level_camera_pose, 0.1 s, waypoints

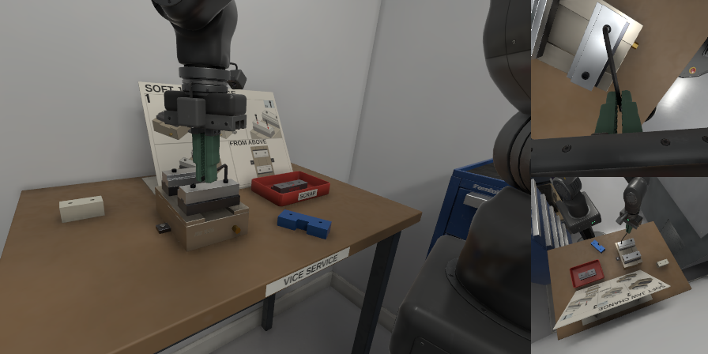R -83 128 391, 2 100 0, 94 -2 -34, 5. Camera 265, 2 31 95, 100 -7 0
R479532348502600500594498466005

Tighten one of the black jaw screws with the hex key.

R476532349500600500589500455000
